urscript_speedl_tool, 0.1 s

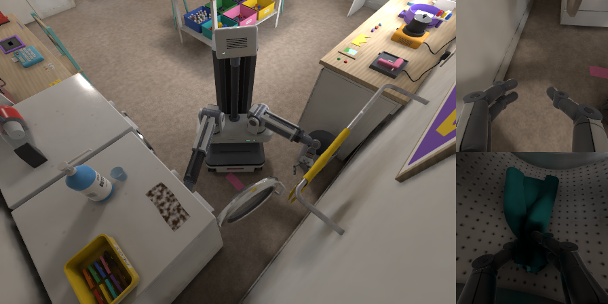R -390 1409 277, -39 76 -52, -85 -8 52, 13, tips 0 -21 146, 12 6 148, -12 12 148. L 484 1345 606, -35 71 -61, -81 9 58, 46, tips 0 32 146, 12 -31 146, -12 -31 147. Camera 1644, -2 86 51, 100 2 0

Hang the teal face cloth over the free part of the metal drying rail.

speedl(in_tool([0.012, 0.000, -0.015, 0.00, 0.00, 0.00]), a=5) # right
rq_move(255) # right
set_thumb([0.000, 0.000, 0.000]) # right
set_index([0.000, 0.000, 0.000]) # right
set_middle([0.000, 0.000, 0.000]) # right
speedl(in_tool([0.000, 0.000, 0.000, 0.00, 0.00, 0.00]), a=5) # left
rq_move(163) # left
set_thumb([0.000, 0.000, 0.000]) # left
set_index([0.000, 0.000, 0.000]) # left
set_middle([0.000, 0.000, 0.000]) # left
